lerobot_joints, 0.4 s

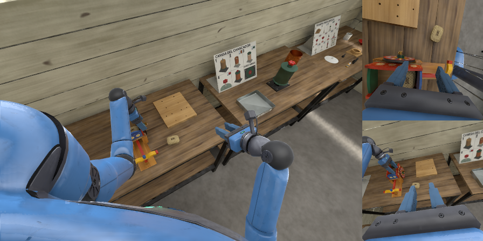R joints -15 0 139 28 -89 158, 462 -5 415, 53 63 -57, 77 -64 0, 33. L joints 33 18 87 17 -109 109, 489 409 194, 9 -28 -96, -69 -71 14, 71. Torso joints 826. Base. Head 21 55. Camera 98 26 941, 53 21 -82, 36 -93 0
{"right_j1.pos": -14.9, "right_j2.pos": 0.0, "right_j3.pos": 138.9, "right_j4.pos": 28.2, "right_j5.pos": -89.4, "right_j6.pos": 157.6, "right_grip.pos": 35, "left_j1.pos": 33.4, "left_j2.pos": 18.2, "left_j3.pos": 87.4, "left_j4.pos": 17.4, "left_j5.pos": -109.2, "left_j6.pos": 108.7, "left_grip.pos": 75, "t1.pos": 826.3, "forward.pos": 0.0, "left.pos": 0.0, "turn_left.pos": 0.0, "pan.pos": 21.1, "tilt.pos": 55.1}

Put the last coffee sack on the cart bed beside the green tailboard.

{"right_j1.pos": -14.9, "right_j2.pos": 0.0, "right_j3.pos": 138.9, "right_j4.pos": 28.3, "right_j5.pos": -89.4, "right_j6.pos": 157.6, "right_grip.pos": 35, "left_j1.pos": 20.7, "left_j2.pos": 12.7, "left_j3.pos": 88.7, "left_j4.pos": 15.9, "left_j5.pos": -98.8, "left_j6.pos": 113.6, "left_grip.pos": 86, "t1.pos": 826.3, "forward.pos": 0.0, "left.pos": 0.0, "turn_left.pos": 0.0, "pan.pos": 21.0, "tilt.pos": 55.1}
